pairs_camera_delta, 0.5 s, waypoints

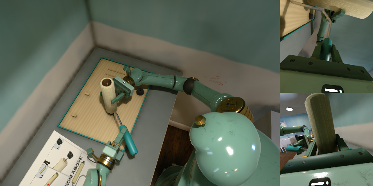R -142 18 844, -60 48 -64, -77 -55 31, 57. L -66 164 794, 46 -74 49, 5 -53 -84, 31. Base. Camera 911, 5 -53 -84

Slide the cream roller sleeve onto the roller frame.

R: position x=+0 y=+4 z=+7 rotation rx=+0.0 ry=+0.0 rz=+0.0 grip=-10 | L: position x=+1 y=+0 z=+0 rotation rx=-0.1 ry=-0.1 rz=+0.3 grip=-10 | base forward=+0 left=+0 turn_left=+0.0
